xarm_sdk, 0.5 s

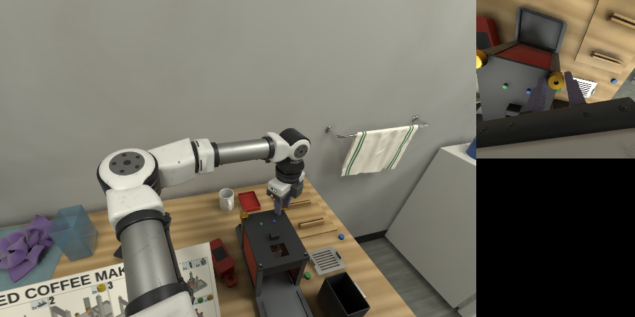R 662 -256 188, 0 0 -100, 50 -87 0, 31. Base. Camera 256 -21 679, 80 -19 -57, -23 -97 0
arm.set_servo_cartesian([662.1, -255.6, 188.4, -179.9, -0.2, 29.8])
arm.set_gripper_position(238)
base.move(0.0, 0.0, 0.0)

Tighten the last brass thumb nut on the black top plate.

arm.set_servo_cartesian([662.7, -256.1, 189.1, -180.2, 0.1, 95.4])
base.move(0.1, 0.0, 0.0)
